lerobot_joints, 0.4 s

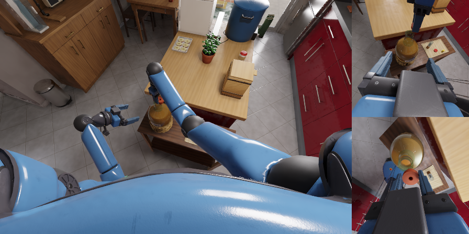R joints -30 41 65 0 -106 -14, 584 74 1084, 0 0 -100, 69 -72 0, 43. L joints 28 -5 121 54 -96 -62, 470 224 1123, 53 -63 -57, -77 -64 0, 94. Torso joints 845. Camera 95 -2 1752, 47 -2 -88, -4 -100 0
{"right_j1.pos": -30.0, "right_j2.pos": 40.8, "right_j3.pos": 64.6, "right_j4.pos": -0.2, "right_j5.pos": -105.5, "right_j6.pos": -14.0, "right_grip.pos": 45, "left_j1.pos": 28.5, "left_j2.pos": -4.6, "left_j3.pos": 120.9, "left_j4.pos": 53.8, "left_j5.pos": -96.1, "left_j6.pos": -62.1, "left_grip.pos": 100, "t1.pos": 845.0}

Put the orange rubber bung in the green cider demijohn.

{"right_j1.pos": -31.4, "right_j2.pos": 44.1, "right_j3.pos": 58.5, "right_j4.pos": -0.1, "right_j5.pos": -102.5, "right_j6.pos": -12.6, "right_grip.pos": 35, "left_j1.pos": 28.5, "left_j2.pos": -4.6, "left_j3.pos": 120.9, "left_j4.pos": 53.8, "left_j5.pos": -96.1, "left_j6.pos": -62.1, "left_grip.pos": 100, "t1.pos": 845.0}
